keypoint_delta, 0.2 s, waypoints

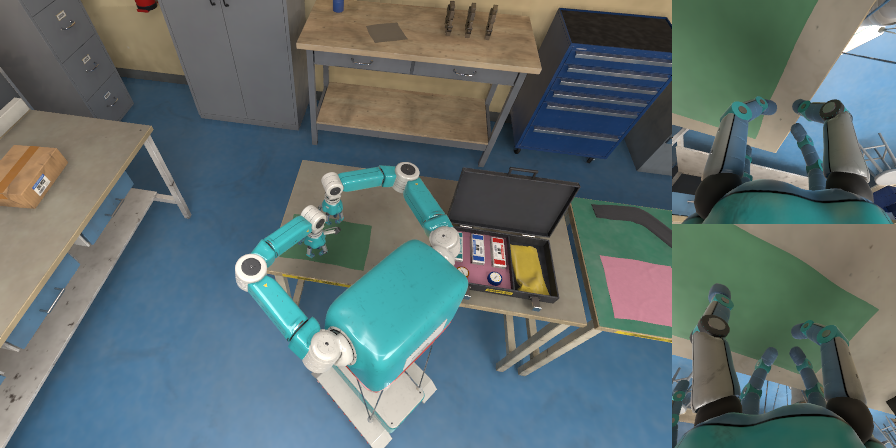R -8 1247 911, 0 100 0, 86 0 -51, 80, tips 0 -74 123, 20 0 123, 0 19 123, -20 0 123. L -74 1248 758, 0 100 -1, 86 0 -51, 81, tips 0 22 123, 20 0 123, 0 -73 123, -21 0 124. Base. Camera 1360, 0 82 58, 100 -1 0

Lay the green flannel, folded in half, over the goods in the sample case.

R496516531504500501495502504t500500500i501500501m500500500r500500500 L519515529495501504504501501t500500500i500500500m500500500r500500500 B500500500
